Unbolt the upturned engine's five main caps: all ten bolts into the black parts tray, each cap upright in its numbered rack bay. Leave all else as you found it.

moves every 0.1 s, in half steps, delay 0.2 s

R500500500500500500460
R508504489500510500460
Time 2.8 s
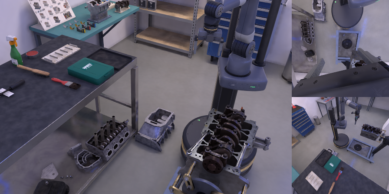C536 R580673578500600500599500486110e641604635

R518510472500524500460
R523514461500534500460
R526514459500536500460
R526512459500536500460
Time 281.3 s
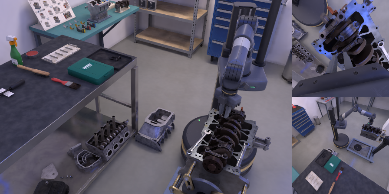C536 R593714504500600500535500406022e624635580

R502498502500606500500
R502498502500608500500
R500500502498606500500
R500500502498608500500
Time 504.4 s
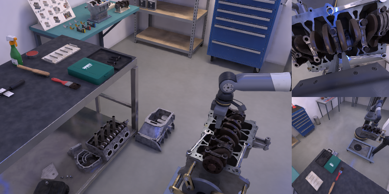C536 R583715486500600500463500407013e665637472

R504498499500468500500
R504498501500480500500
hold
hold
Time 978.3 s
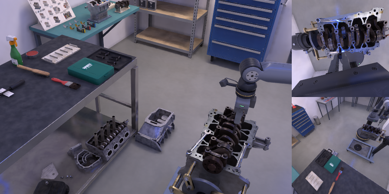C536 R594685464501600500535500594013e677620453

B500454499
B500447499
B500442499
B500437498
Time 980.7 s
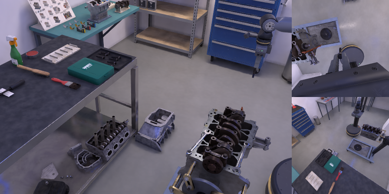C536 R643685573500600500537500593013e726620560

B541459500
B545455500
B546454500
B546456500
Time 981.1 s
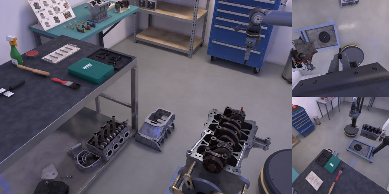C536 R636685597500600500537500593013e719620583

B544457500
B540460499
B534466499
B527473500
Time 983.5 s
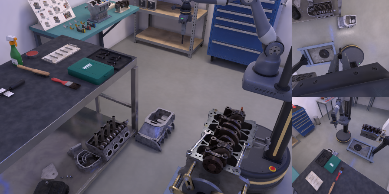C536 R550685673500600500536500593013e636620658

B569500500
B567500500
B563500500
B560500500
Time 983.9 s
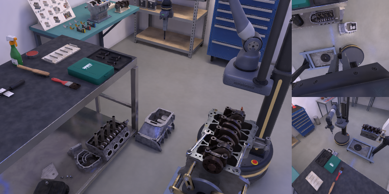C536 R523685687501600500536500593013e610620672

B556500501
B550500501
B544500500
B537500500
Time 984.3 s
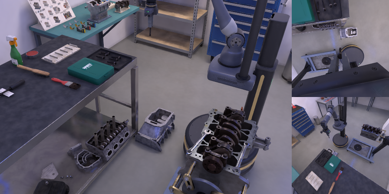C536 R505685696501600500536500593013e588620683

B530500500
B524500500
B517500500
B509500500
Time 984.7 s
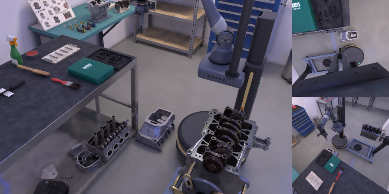C536 R493685703500600500536500593013e576620690

hold
hold
hold
hold
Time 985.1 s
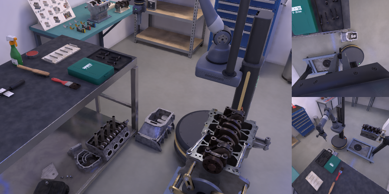C536 R491685704500600500536500593013e574620691

hold
hold
R483508506501500506500
R460520511502500514500
R435534516503502521500
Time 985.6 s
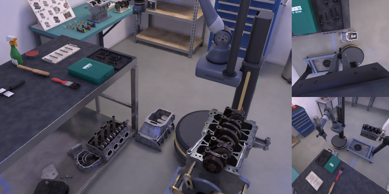C536 R489686704499600500536500593013e573620691

R417538519504502529500
R408542522506502531500
R411540520506502533500
R413542521506502533500
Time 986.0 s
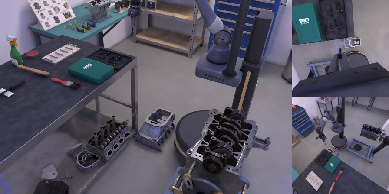C536 R475693707484599503537504593013e567626692

R414542525506502533500
R410544526506502533500
R406544526505500535500
R408548526505500535500
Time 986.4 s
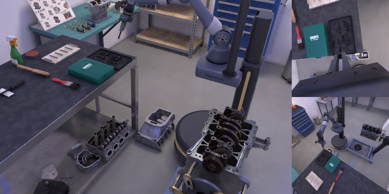C536 R455703712462592507537508593013e559634694

R414552527505502535500
R422556524506502533500
R428564525506502533500
R439568522506502531500
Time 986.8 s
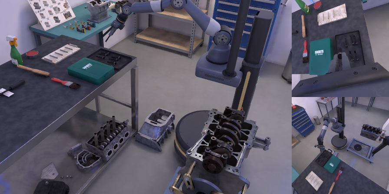C536 R436715718441580511535514593013e550647697

R447574519505502527500
R460580513503500521500
R473584508504500515500
R485574506503500510500
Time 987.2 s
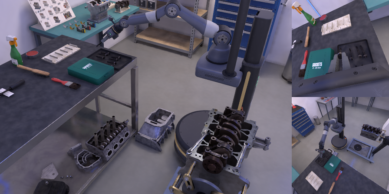C536 R422733722426565514533518593013e543662699

R494556501
R502544502
R504536503
R504528503
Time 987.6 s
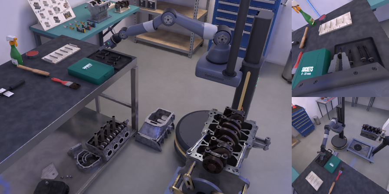C536 R419746723423562515532518593013e539673700

R502522500
R502510500
hold
hold
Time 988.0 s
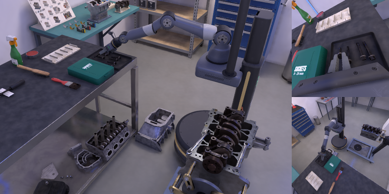C536 R419752723423562515532518593013e539677700

hold
R502498500500500500515
R502496500500500500511
hold
hold
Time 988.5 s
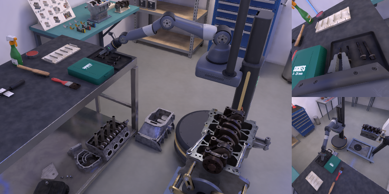C536 R419752723423562515532518593018e539677700

hold
hold
hold
hold
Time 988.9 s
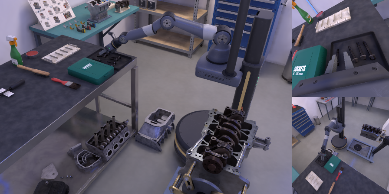C536 R419752723423562515532518593024e539677700

hold
hold
hold
hold
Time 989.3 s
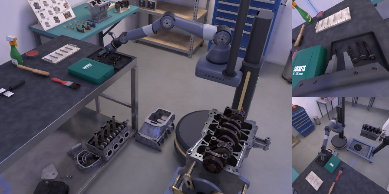C536 R419752723423562515532518593024e539677700

hold
hold
R502476500498502502500
R502450500494506501500
R504420501480516499500
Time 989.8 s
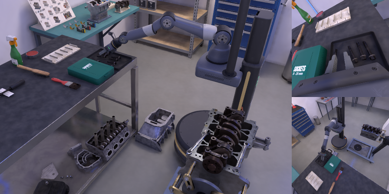C536 R419750723423562515533519593024e539676700

R510404497464528499503
R521404495448544499500
R529418492436556498496
R533434492432562497500
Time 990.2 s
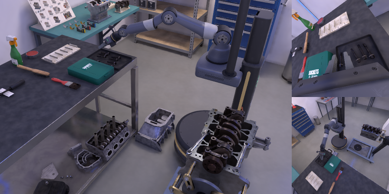C536 R420734722425565514546535582027e542663699

R533446494434564499500
R533456494436566498500
R533464492438566498500
R535468493440568498500
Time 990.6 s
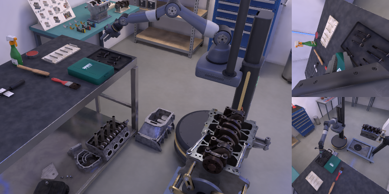C536 R427721721433573513573563527022e547653698

R535474495440570496500
R535478495442572494500
R535478495444574495500
R537480493446576495500
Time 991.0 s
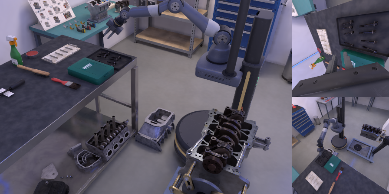C536 R434715719441580511571558461022e550647697

R537482493448578495500
R539484493452578496500
R539484493454578494500
R539484493455578492500
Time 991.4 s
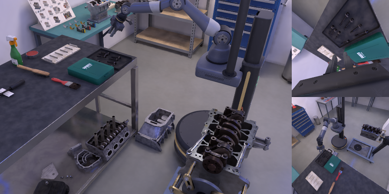C536 R441712718450586510534530411022e553642696

R539484495457582492500
R539484495461584493500
R537486493463584493500
R538484491465584491500
